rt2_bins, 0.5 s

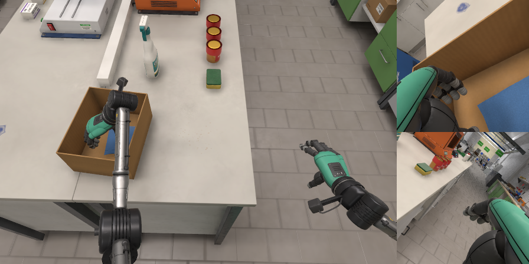R 468 -197 152, 41 6 -91, 90 13 41, 96, tips 15 -12 123, 21 106 124, 4 106 125, -12 107 122, -28 104 102. L 577 443 104, -2 -3 -100, 9 -100 2, 52, tips 15 -13 124, 21 -80 125, 4 -81 125, -13 -81 122, -28 -83 109. Camera 142 138 832, 54 -1 -84, 2 -100 2

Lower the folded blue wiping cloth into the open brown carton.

0 128 128 128 128 128 128 0 128 128 128 128 128 128 128 128 128 128 128 128 128 128 128 127 131 155 134 123 59 118 128 128 128 128 128 128 128 128 128 128 128 128 128 128 128
